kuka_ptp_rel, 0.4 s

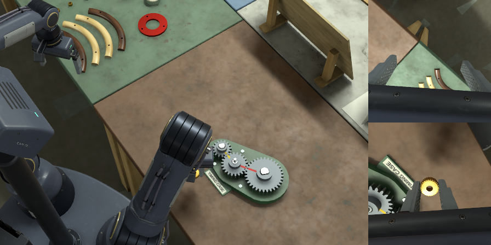R joints -17 28 -14 126 -27 31 -3, 354 -184 75, 0 0 -100, -53 85 0, 29. L joints -16 6 -22 105 -19 69 17, 383 301 250, 0 0 -100, -26 97 0, 108. Torso joints 538. Camera -258 -590 1569, 43 30 -85, 53 -85 -4

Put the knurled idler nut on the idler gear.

R: PTP_REL {A1 4.76, A2 -4.88, A3 5.15, A4 -3.83, A5 0.45, A6 8.40, A7 -17.40}
R: GRIP(0.1)
